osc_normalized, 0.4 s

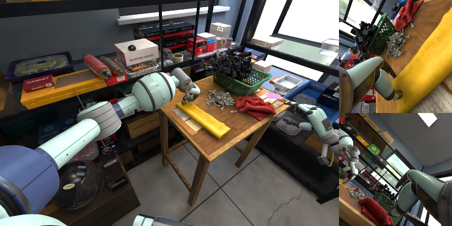R 653 -363 807, 75 56 -35, 20 31 93, 41, tips 15 8 125, 15 85 126, 7 44 75, -10 40 66. L 728 45 738, 22 26 -94, -71 70 3, 24, tips 15 -20 124, 15 -74 125, 6 -44 74, -10 -40 65. Camera 128 17 1205, 72 15 -68, 21 -98 0

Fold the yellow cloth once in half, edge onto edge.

[0.000, 0.000, 0.000, 0.000, 0.000, 0.000, 0.14, 0.000, 0.000, 0.000, 0.000, 0.000, 0.000, 0.000, 0.000, 0.000, 0.000, 0.000, 0.000, -0.039, 0.038, 0.008, -0.049, -0.058, 0.001, 0.71, 0.003, -0.043, -0.002, -0.004, 0.040, 0.002, 0.000, 0.000, 0.000, 0.000, 0.000, 0.007]
